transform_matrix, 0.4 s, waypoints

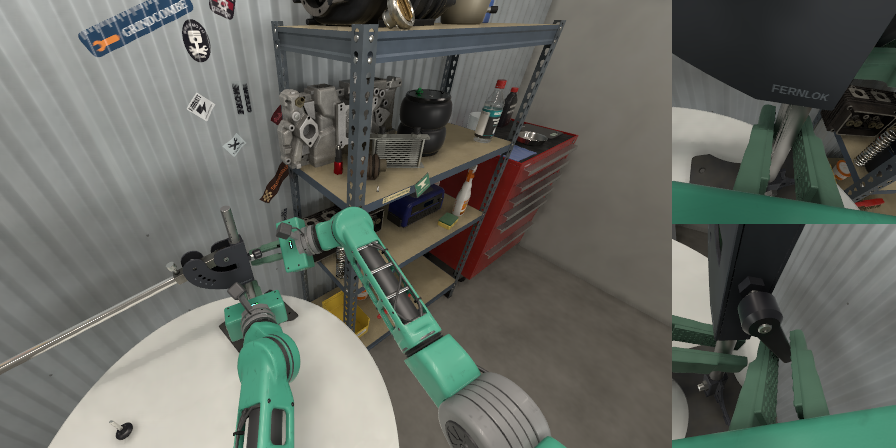R 723 -212 180, 62 70 -36, 72 -31 62, 13. L 712 -187 117, 92 -28 -26, -29 -96 0, 17. Base. Camera 264 -59 624, 58 -53 -61, -67 -74 0
right matrix: -0.324 0.718 0.616 0.723 0.639 -0.314 0.702 -0.212 0.697 0.621 -0.357 0.180; gripper: 0.013
left matrix: 0.248 -0.294 0.923 0.712 -0.075 -0.956 -0.284 -0.187 0.966 0.001 -0.259 0.117; gripper: 0.017
base: 0.000 0.000 0.000

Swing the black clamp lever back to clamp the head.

right matrix: -0.066 0.879 0.473 0.706 0.588 -0.348 0.730 -0.208 0.806 0.326 -0.494 0.165; gripper: 0.000
left matrix: 0.255 -0.289 0.923 0.715 -0.066 -0.957 -0.281 -0.186 0.965 0.010 -0.263 0.117; gripper: 0.000
base: 0.000 0.001 0.000
